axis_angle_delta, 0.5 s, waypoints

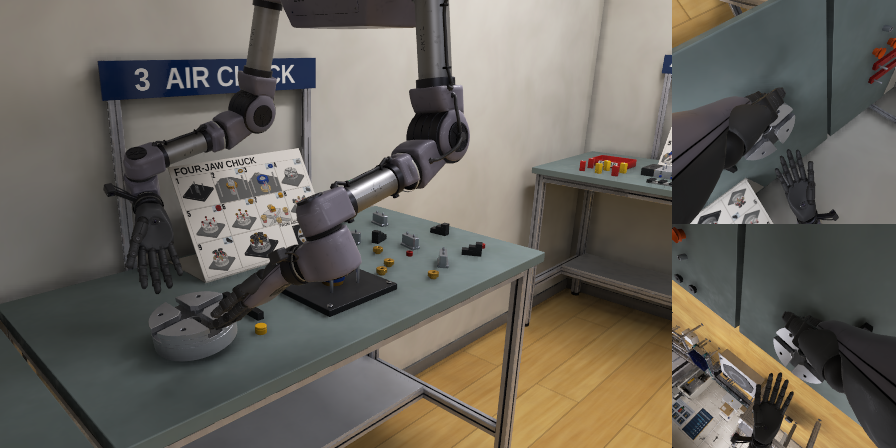R 413 -114 1040, 17 96 21, 21 18 -96, 29, tips 55 104 74, 30 143 97, 5 153 102, -20 144 97, -44 122 86. L 401 107 1039, 26 -94 20, -22 14 96, 29, tips 55 -104 74, 30 -143 97, 5 -153 102, -20 -142 101, -44 -120 88. Base. Camera 872 925 1410, -64 -71 -30, -74 67 1

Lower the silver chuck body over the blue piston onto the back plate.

right position: -0.2 1.8 -3.3; rotation: -0.72 -0.64 -0.27 0.2; gripper: 2.9; thumb: 0.0 0.0 0.0; index: 0.0 0.0 0.1; middle: 0.0 -0.1 0.0; ring: 0.0 0.0 0.1; little: 0.0 0.1 -0.1
left position: 0.0 -2.0 -3.3; rotation: 0.85 -0.33 0.41 0.1; gripper: 2.9; thumb: 0.0 0.0 0.0; index: 0.0 0.0 0.1; middle: 0.0 0.0 0.0; ring: 0.0 -0.2 -0.4; little: 0.0 -0.2 -0.3
base: 0.0 0.0 0.0
